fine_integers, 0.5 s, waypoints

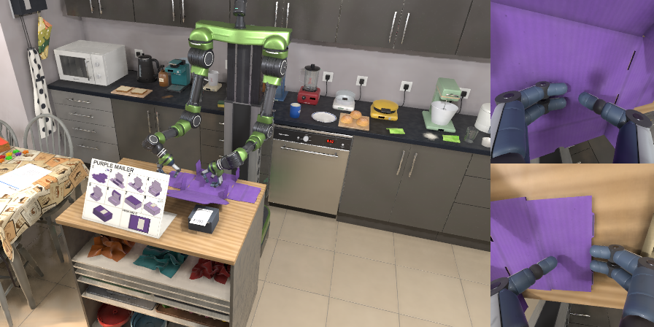R 515 -250 5, 0 17 -99, 0 -99 -17, 43, tips 0 -29 130, 12 31 131, -12 31 131. L 509 -14 10, 1 -34 -94, 1 -94 34, 15, tips 0 17 130, 12 -15 131, -12 -15 131. Base. Camera 2192 638 1249, -82 -22 -52, -28 96 4
51459,-25019,550,-29745,28,-38,4306,0,-2896,12974,1152,3122,13127,-1151,3117,13121,50860,-1356,976,27923,108,106,1510,0,1711,12951,1152,-1503,13111,-1152,-1516,13109,0,0,0

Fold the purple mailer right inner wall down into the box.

51568,-23590,3501,-29675,9,19,3098,0,-2899,12968,1152,2646,13033,-1152,2638,13022,50675,-1532,-444,27579,-94,-66,1983,0,1680,13007,1151,-2134,13458,-1152,-2044,13439,12,-34,3
